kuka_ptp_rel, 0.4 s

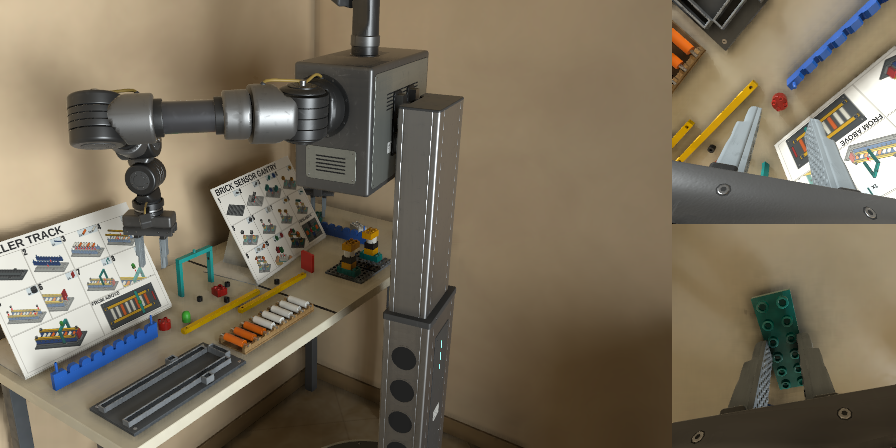R joints 67 50 -122 49 -40 18 -11, 472 -612 27, 0 0 -100, -93 -37 0, 25. L joints 93 43 -116 116 -68 -9 94, 441 300 208, 0 0 -100, 92 39 0, 41. Torso joints 901. Base. Camera -545 1400 855, 40 -84 -36, -90 -43 2

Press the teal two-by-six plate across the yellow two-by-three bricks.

R: PTP_REL {A1 13.07, A2 10.70, A3 -1.47, A4 23.05, A5 -7.68, A6 -9.97, A7 9.19}
R: GRIP(1.4)
L: PTP_REL {A1 0.01, A2 -0.07, A3 0.01, A4 -0.03, A5 -0.03, A6 0.03, A7 0.05}
